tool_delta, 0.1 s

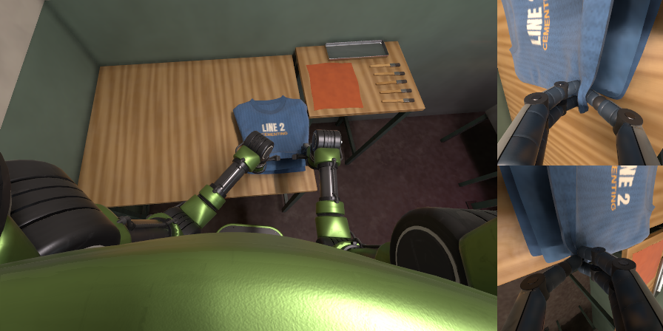R 240 868 379, -4 84 54, -6 -54 84, 0, tips 0 -6 144, 12 5 147, -12 3 146. L 25 868 363, -5 84 54, 6 54 -84, 2, tips 0 12 147, 12 -6 147, -12 -7 147. Base. Camera 980, 0 94 35, 100 0 0

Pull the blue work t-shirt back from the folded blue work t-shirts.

R501515483492500500501t500524485i500479489m500481489 L500485483507501501498t500469482i500524488m500522488 B500500500
